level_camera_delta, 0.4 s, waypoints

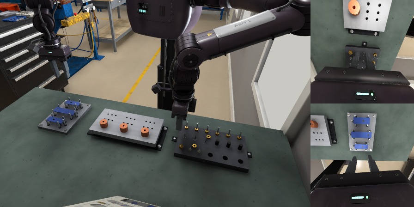R -388 388 697, 0 100 0, -99 0 16, 34. L 87 477 490, 0 100 0, 27 0 96, 18. Base. Camera 571, 0 61 79, 100 0 0

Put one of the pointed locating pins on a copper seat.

R500500500500500500500 L523521500500500500500 B500500500
